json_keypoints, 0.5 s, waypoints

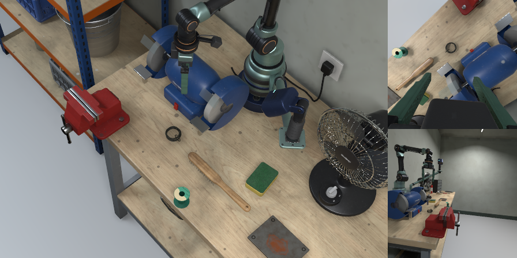R 255 190 295, 0 0 -100, 0 -100 0, 80. Camera 221 1251 1619, 0 -56 -83, -100 -5 3
{"arm": {"points": [255.2, 190.4, 414.7, 255.2, 240.4, 294.7, 255.3, 140.4, 294.7]}}

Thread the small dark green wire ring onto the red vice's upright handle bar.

{"arm": {"points": [269.3, 197.4, 391.4, 253.9, 241.2, 271.2, 278.7, 150.2, 271.8]}}
